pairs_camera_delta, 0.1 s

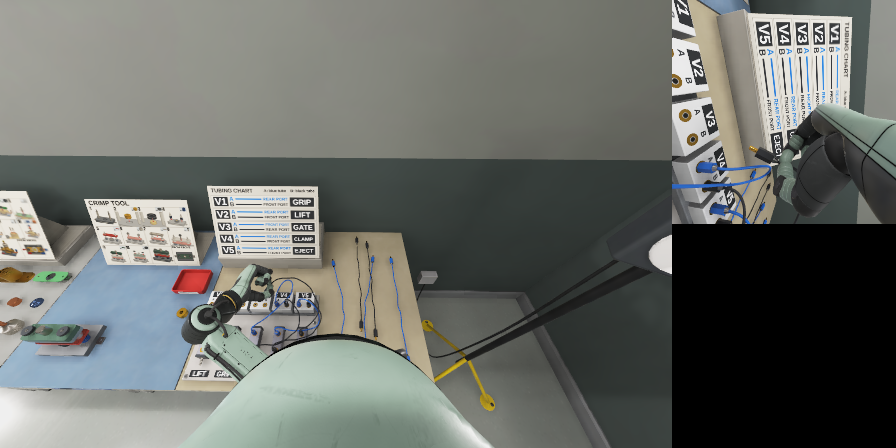R -212 204 776, 66 24 71, -30 -78 54, 0, tips 22 48 128, 26 59 130, 9 54 76, -13 52 68. Base. Head 0 49. Camera 903, 0 -66 -75

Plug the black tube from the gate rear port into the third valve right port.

position x=-22 y=+11 z=+2 rotation rx=+0.0 ry=+6.1 rz=-6.0 thumb thumb_x=+5 thumb_y=+22 thumb_z=-14 index index_x=+5 index_y=-20 index_z=-16 middle middle_x=+0 middle_y=+0 middle_z=+0 ring ring_x=+0 ring_y=+0 ring_z=+0 | base forward=+0 left=+0 turn_left=+0.0
